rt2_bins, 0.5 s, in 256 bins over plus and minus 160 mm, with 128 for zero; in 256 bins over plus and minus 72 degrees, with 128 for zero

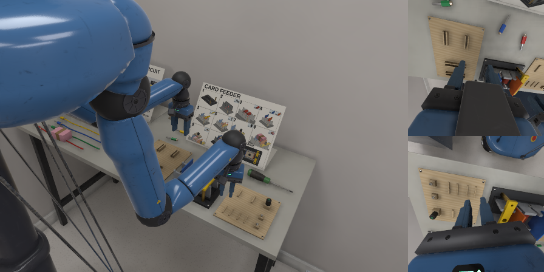R 435 -314 105, 0 1 -100, -35 94 1, 22. L 592 -10 172, 0 0 -100, 0 -100 0, 50. Base. Camera -264 -581 855, 73 39 -57, 50 -86 5

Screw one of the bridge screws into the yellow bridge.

0 137 99 123 128 128 162 196 128 128 128 128 128 128 120 128 128 128
